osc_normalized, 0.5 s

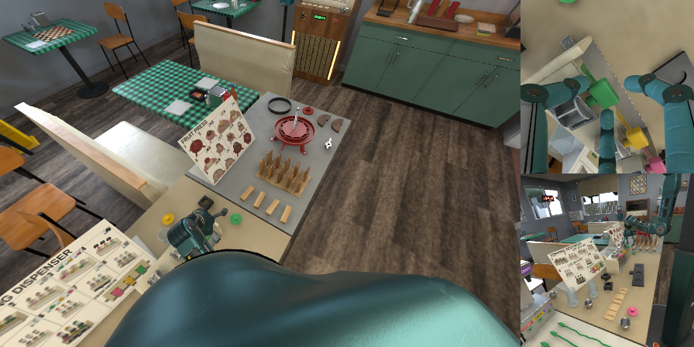R 407 50 151, -1 -1 -100, -89 46 0, 48, tips 0 -33 152, 27 16 152, -28 16 152. Base. Head -25 55. Camera 95 -31 923, 52 -24 -82, -42 -91 0

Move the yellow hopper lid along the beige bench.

[0.088, 0.065, 0.275, 0.001, -0.005, 0.067, 0.35, 0.000, 0.000, 0.000, 0.006, 0.007, 0.000, 0.009, -0.004, 0.000, 0.000, 0.000, 0.000, 0.000, 0.000]
